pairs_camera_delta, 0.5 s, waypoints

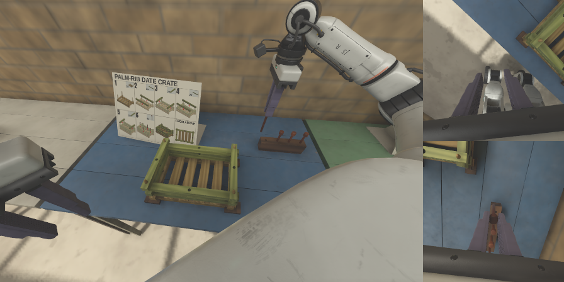R 208 -109 513, 0 66 75, 12 -74 66, 16. L -271 146 263, 0 66 75, 72 -52 46, 42. Base. Camera 1331, 0 -67 -75

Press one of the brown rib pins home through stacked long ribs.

R: position x=-90 y=+2 z=-42 rotation rx=-0.1 ry=-0.5 rz=-0.2 grip=-16 | L: position x=+0 y=+0 z=+0 rotation rx=+0.0 ry=+0.0 rz=+0.0 | base forward=+0 left=+0 turn_left=+0.0
